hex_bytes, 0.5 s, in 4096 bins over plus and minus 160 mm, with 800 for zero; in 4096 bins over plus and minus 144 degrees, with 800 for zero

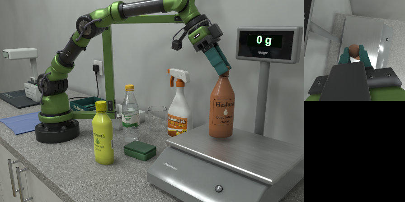R 193 118 769, 51 82 -26, -46 0 -89, 26. Camera 429, 0 26 97, 100 2 0

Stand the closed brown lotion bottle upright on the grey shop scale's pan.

79E7FA87F800800800FFF
